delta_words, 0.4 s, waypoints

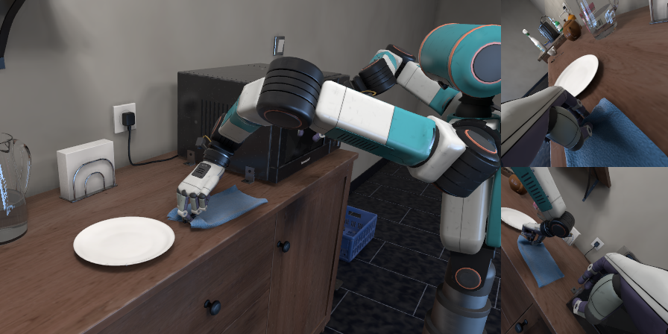R 170 283 1075, -25 97 6, -94 -26 22, 26, tips 15 27 122, 24 68 123, 6 68 123, -9 32 79, -18 32 71. L -111 456 898, 0 100 0, 61 0 79, 2, tips 16 -43 119, 23 -60 122, 6 -58 121, -8 -29 64, -17 -31 57. Camera 469, 2 34 94, 100 -6 0

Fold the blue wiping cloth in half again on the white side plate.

R right 0 close 1t500500500i500500500m500500500r500500499l500500500 L right 2 down 2 away 2 tipaway 0 close 2t500497499i499503499m500502500r500500498l501500501
